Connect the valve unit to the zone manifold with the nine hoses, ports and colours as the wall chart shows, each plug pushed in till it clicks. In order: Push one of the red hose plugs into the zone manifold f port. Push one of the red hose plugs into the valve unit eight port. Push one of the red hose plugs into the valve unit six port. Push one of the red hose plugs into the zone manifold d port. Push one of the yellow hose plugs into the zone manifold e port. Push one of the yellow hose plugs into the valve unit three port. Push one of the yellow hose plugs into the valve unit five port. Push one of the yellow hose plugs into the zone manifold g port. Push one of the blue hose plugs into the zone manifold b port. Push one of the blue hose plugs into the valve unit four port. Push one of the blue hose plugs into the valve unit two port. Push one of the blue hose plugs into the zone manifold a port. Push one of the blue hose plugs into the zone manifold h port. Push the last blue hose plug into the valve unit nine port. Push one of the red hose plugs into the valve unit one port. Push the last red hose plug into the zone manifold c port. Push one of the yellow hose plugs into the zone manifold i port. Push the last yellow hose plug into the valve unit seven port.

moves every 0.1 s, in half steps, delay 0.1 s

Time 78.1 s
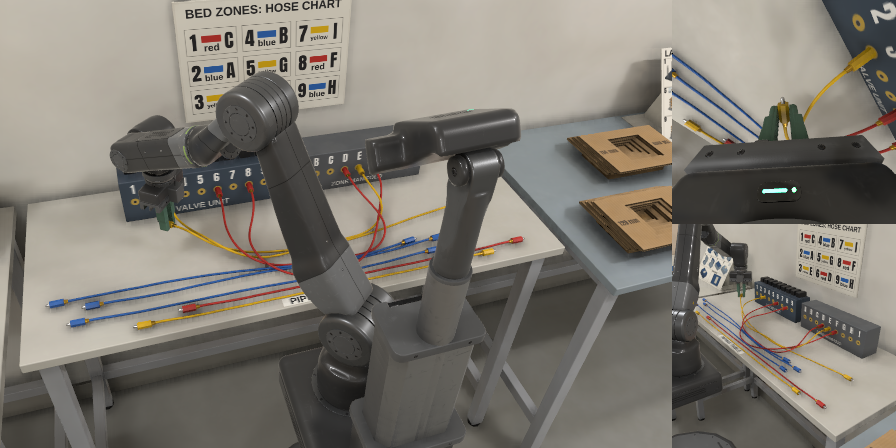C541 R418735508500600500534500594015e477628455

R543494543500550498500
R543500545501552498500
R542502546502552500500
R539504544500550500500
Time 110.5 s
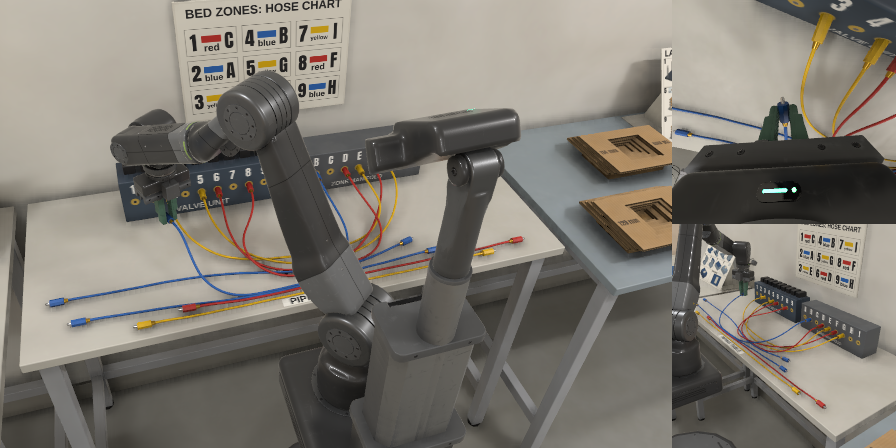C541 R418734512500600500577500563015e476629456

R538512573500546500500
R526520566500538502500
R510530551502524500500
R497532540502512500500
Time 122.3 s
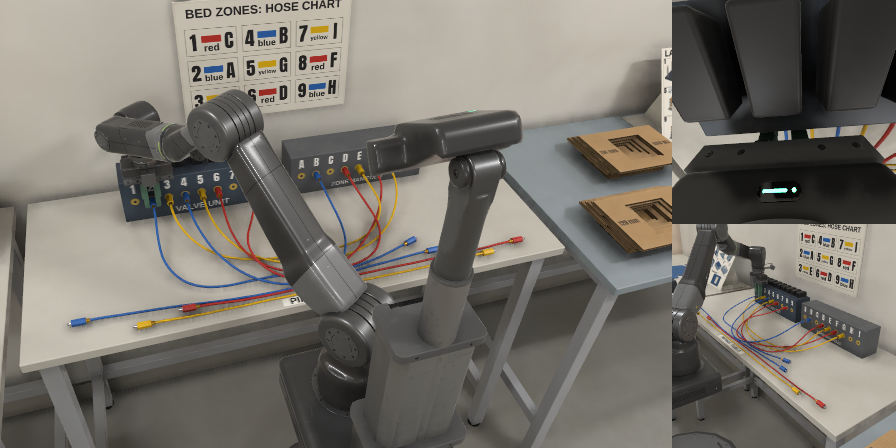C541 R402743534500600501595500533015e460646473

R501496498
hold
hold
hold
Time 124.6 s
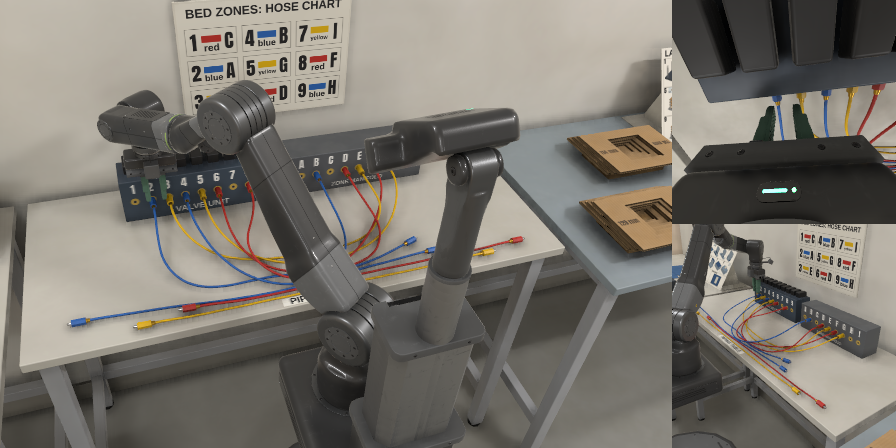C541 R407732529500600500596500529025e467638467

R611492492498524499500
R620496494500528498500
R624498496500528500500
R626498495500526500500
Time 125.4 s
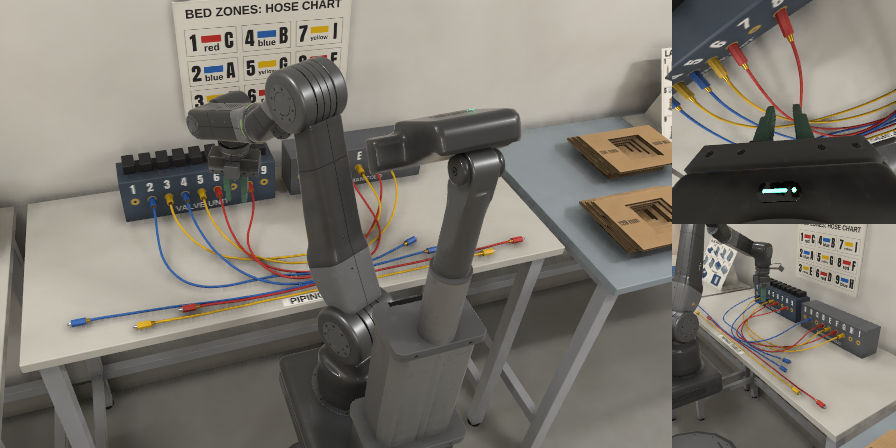C541 R457730527499600500600501490025e496622459

R624500494501526498500
R624500494500526500500
R624500496500528500500
R624498496500528498500
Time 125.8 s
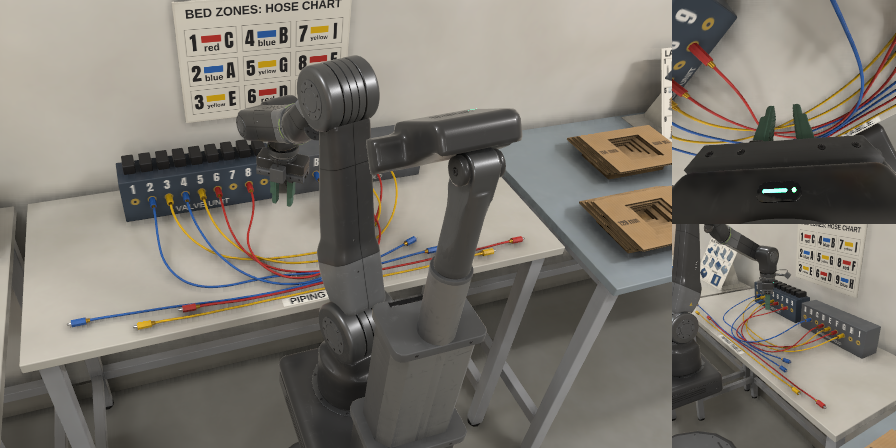C541 R484730526499600500596501470025e508618454

R622498496500526498500
R622498496500526498500
R624498496500528498500
R624498496500528498500
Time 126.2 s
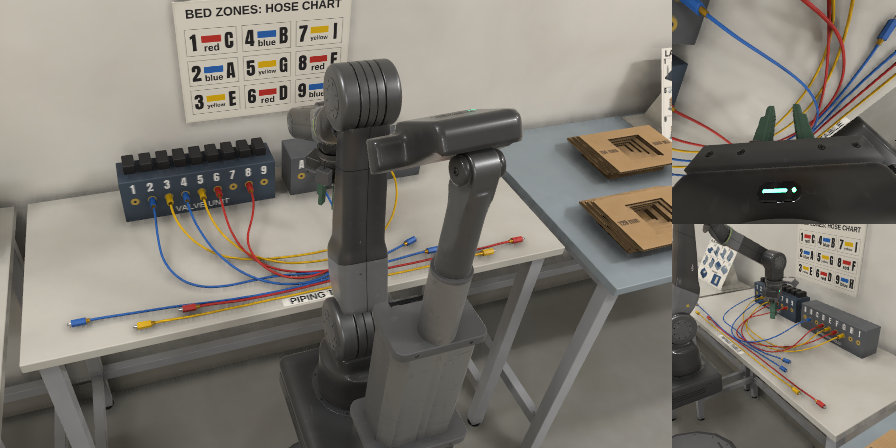C541 R511730525499600500587501451025e517616450

R625498497501526498500
R625500497501526498500
R620506496500526498500
R613516498500526498500
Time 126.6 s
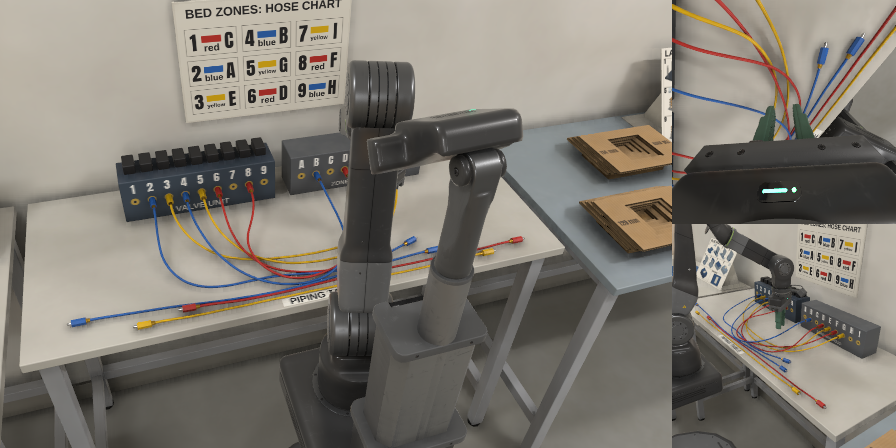C541 R538730524499600500575501434025e523616451

R590534499500522498500
R561548498500518498500
R533552499500512498500
R513544501
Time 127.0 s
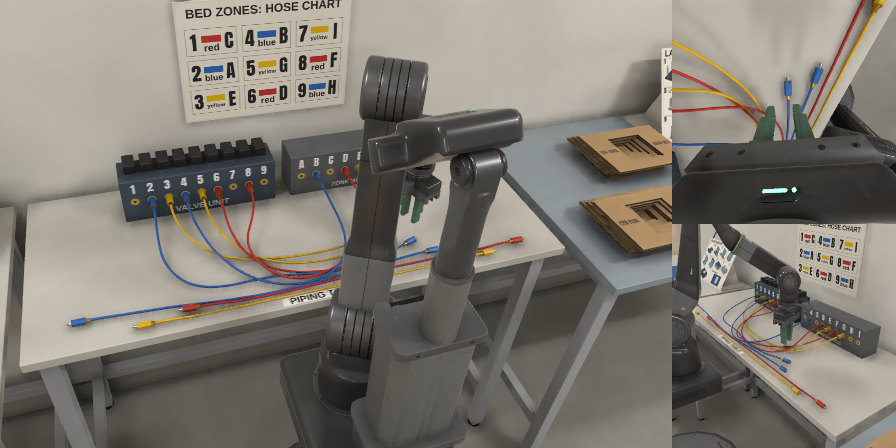C541 R558737523499600500563501422025e529618459

R502526501
R500508500500500498500
hold
hold
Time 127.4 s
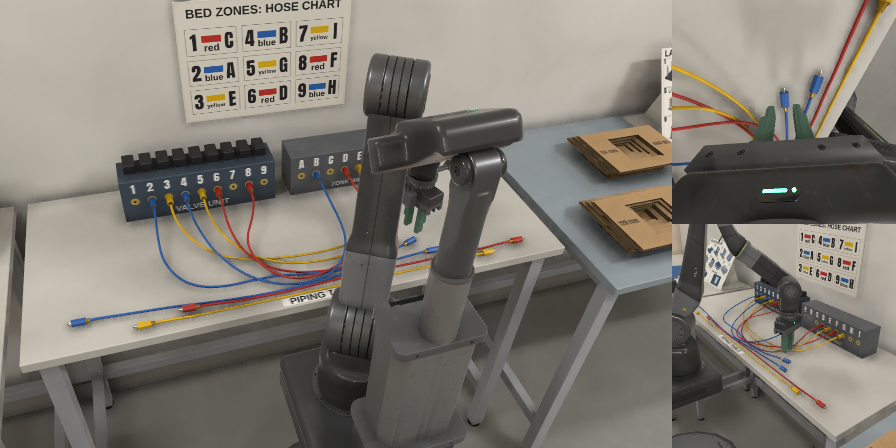C541 R560743524500600500561500421025e530620464

hold
hold
R498500499
R496500499
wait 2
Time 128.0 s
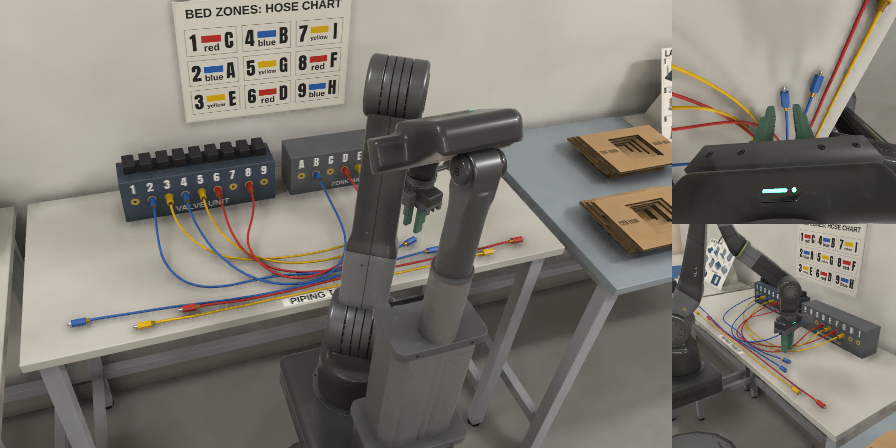C541 R559743524500600500561500421025e530620464

hold
R499516496
R499534496500498500500
R499542496
R499542496502498500500
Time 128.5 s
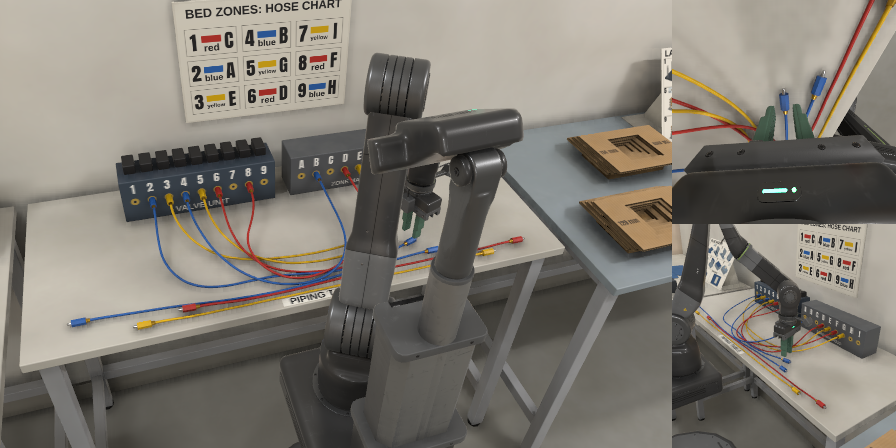C541 R559748523500600499562500422025e531621467

R499536496
R500526498
R500514500
R500504498
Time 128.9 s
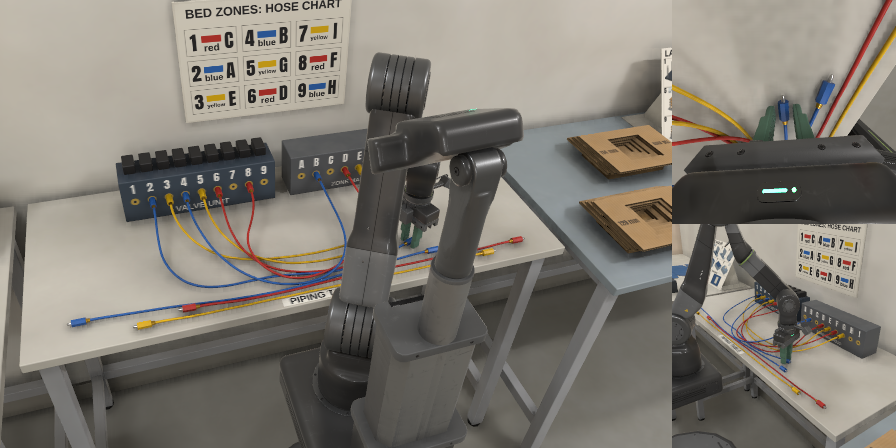C541 R559755523500600500562500422025e532624472

hold
R500498498500500500475
hold
hold
hold
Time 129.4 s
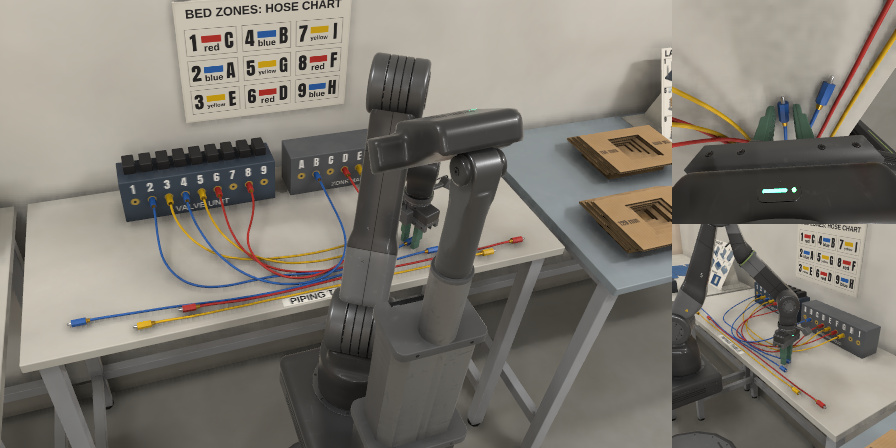C541 R559756523500600500562500422025e532624473

hold
hold
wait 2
R496478501
R492458502500498500500
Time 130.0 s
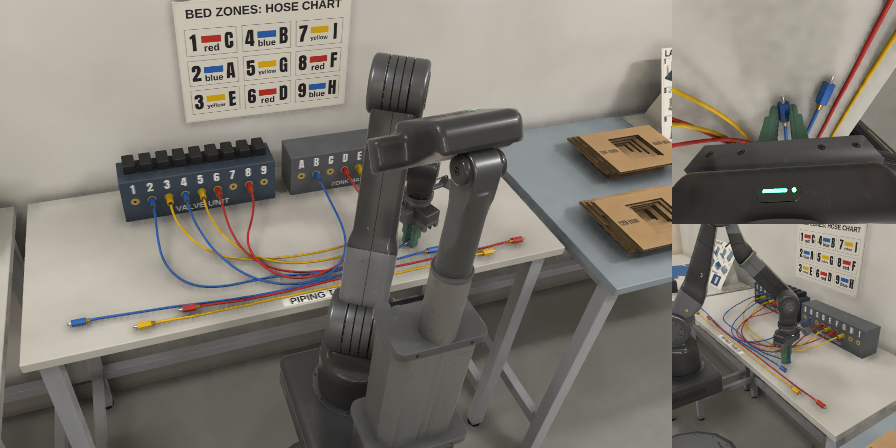C541 R559755523500600500562500422015e532624473

R486442503500488500500
R481436507500478500500
R468432514500468500500
R449434520500460500500
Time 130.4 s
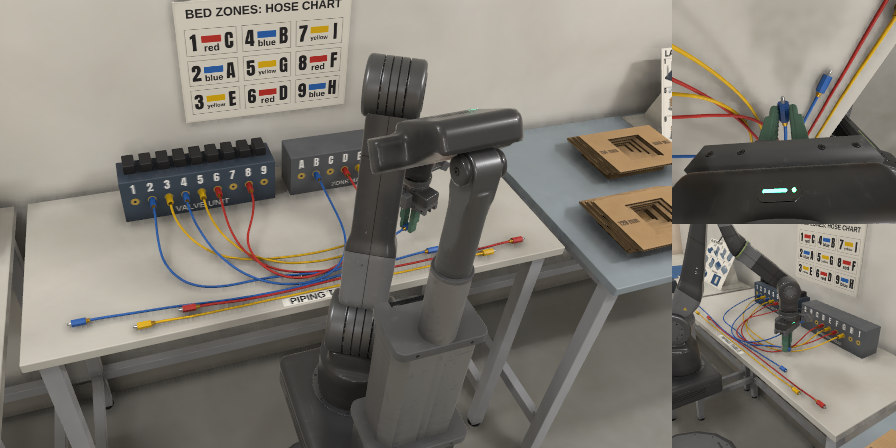C541 R556742525500600500571500430015e529620464

R427452529500456500500
R408474538500454500500
R399490542500450500500
R397500543500450502500
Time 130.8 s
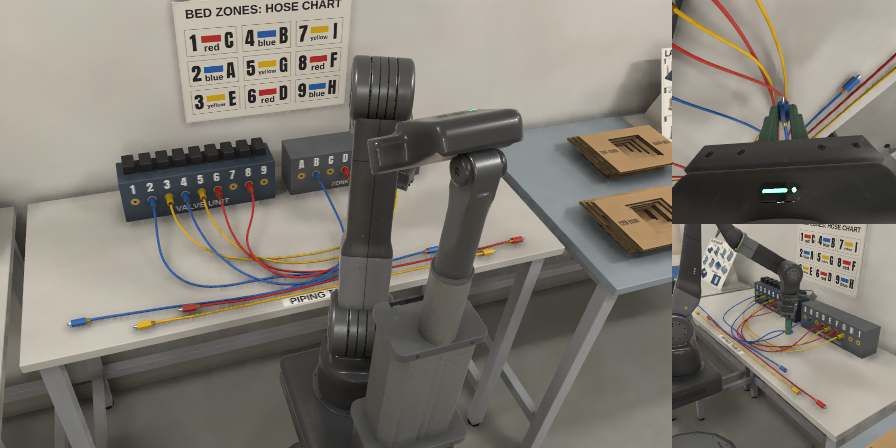C541 R539734532501600500591499458015e524619460

R397502543500450502500
R397504543500450502500
R397504543500450502500
R399504544500450502500
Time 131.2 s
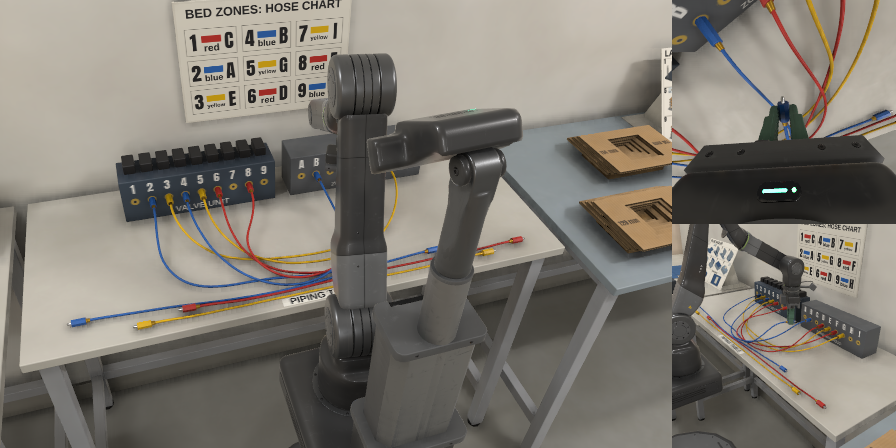C541 R516734541501600500600499495015e516621465

R406508545500454500500
R418518546500458500500
R445530544500470502500
R470536540500484502500
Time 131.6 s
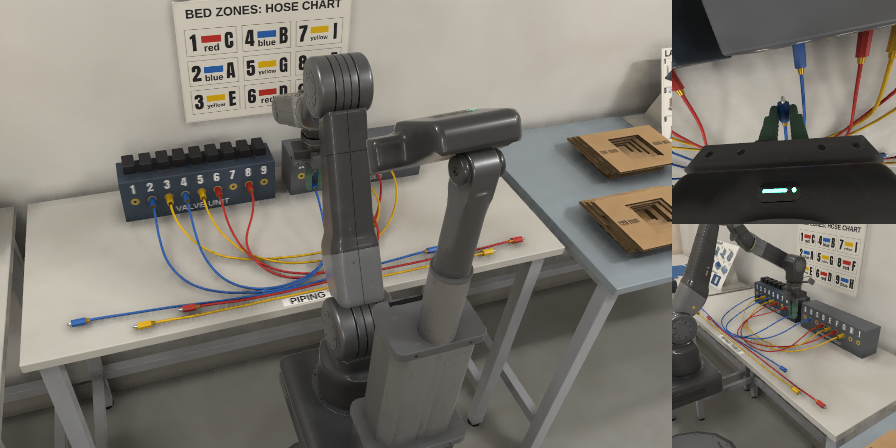C541 R497737551501600500596499528015e507625474

R484528537500494502500
R489516531
R494506520
hold
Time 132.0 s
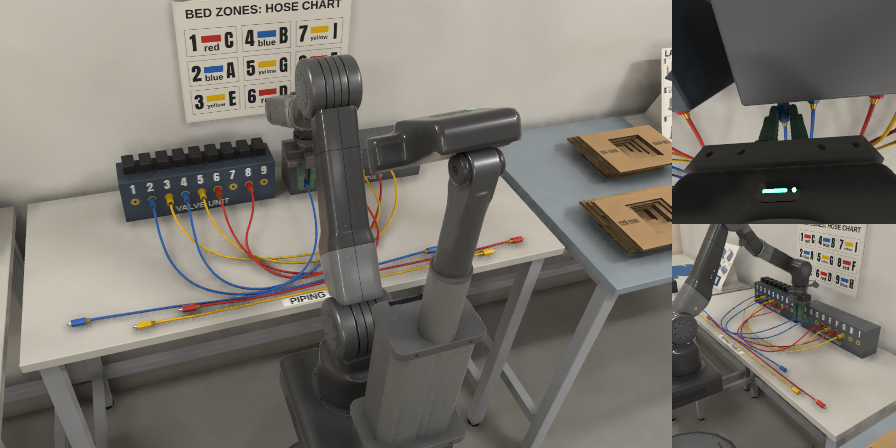C541 R493743559500600500595500532015e503631483

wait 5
R501498498
hold
hold
hold
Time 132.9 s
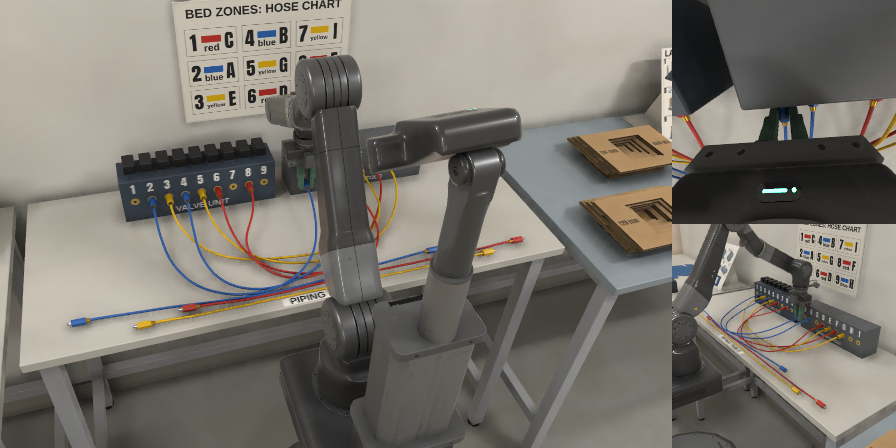C541 R493743559500600500595500532015e503631484

R499498504
R497498513
R495498515
R493498516
R490500521
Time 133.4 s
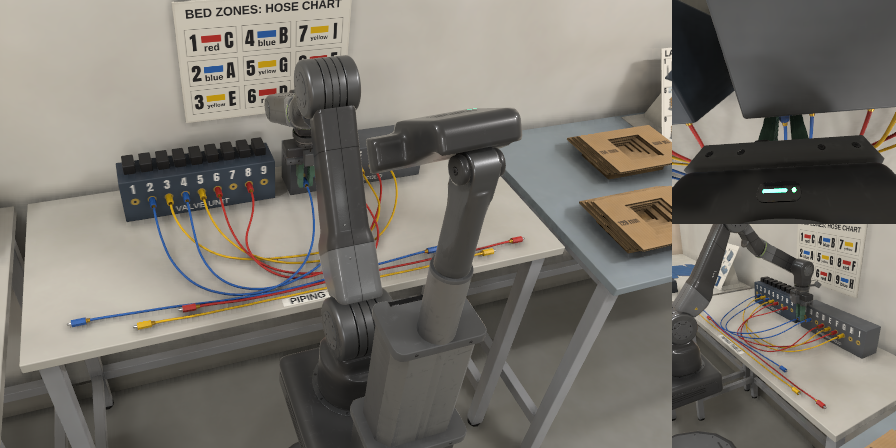C541 R493743562500600500595500532015e503632485

R492500527
R493500522502498500500
R497500513
R499500504504500501500
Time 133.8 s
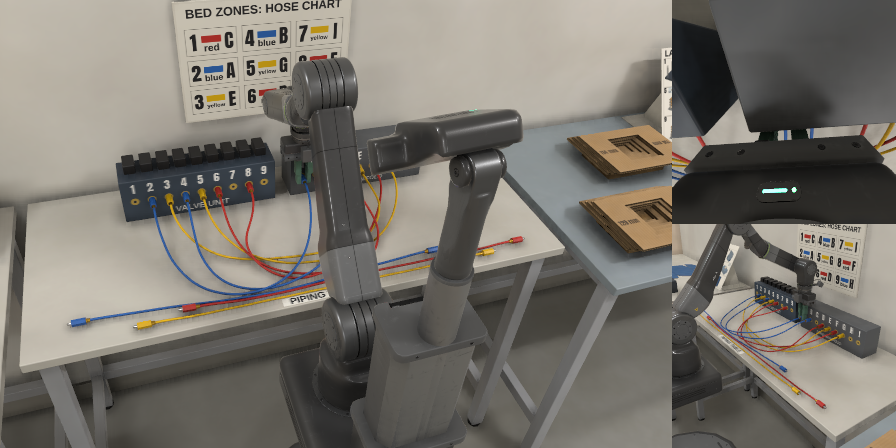C541 R492743565500600498594500533015e502635488

R502500500
R501500498
hold
hold
